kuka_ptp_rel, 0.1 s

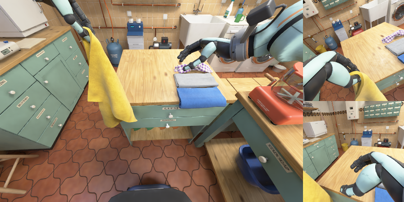R joints 97 91 -55 126 107 -50 100, 500 -119 1087, 0 77 -64, 100 0 0, 45, tips 13 11 104, 18 68 105, 3 69 105. L joints 121 76 -58 108 132 -102 112, 497 127 1154, -6 -41 -91, -99 -9 11, 0, tips 13 -32 104, 18 -46 104, 3 -42 105. Torso joints 140. Base. Head -3 34. Camera 220 -5 1243, 64 -4 -77, -5 -100 1

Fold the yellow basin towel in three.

R: GRIP(45.7)
L: PTP_REL {A1 1.97, A2 -1.69, A3 -1.85, A4 -1.65, A5 1.58, A6 -3.17, A7 0.98}
